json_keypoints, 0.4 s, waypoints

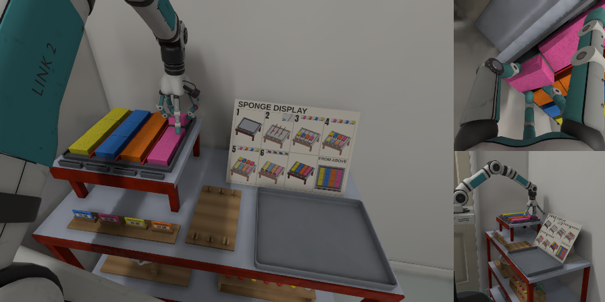R 701 181 215, 4 3 -100, -14 99 3, 50, tips 0 -33 147, 109 -35 133, 19 27 147, -19 27 147, -107 -35 134. Base. Camera 99 -156 596, 76 20 -62, 29 -96 5
{"arm": {"points": [696.7, 177.1, 334.9, 706.3, 146.7, 214.0, 696.7, 215.7, 216.0], "thumb": [0.0, -33.3, 146.5], "index": [108.9, -35.2, 132.9], "middle": [18.7, 26.6, 146.7], "ring": [-19.2, 26.5, 146.9], "little": [-106.9, -35.0, 134.4]}, "base": [0.0, 0.0, 0.000]}

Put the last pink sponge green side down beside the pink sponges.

{"arm": {"points": [694.3, 176.3, 327.1, 703.8, 146.2, 206.3, 694.3, 214.4, 208.3], "thumb": [-1.0, -32.6, 146.3], "index": [110.7, -36.0, 131.4], "middle": [19.2, 25.8, 146.6], "ring": [-18.8, 26.1, 146.5], "little": [-110.6, -35.8, 131.0]}, "base": [0.1, 0.1, 0.000]}
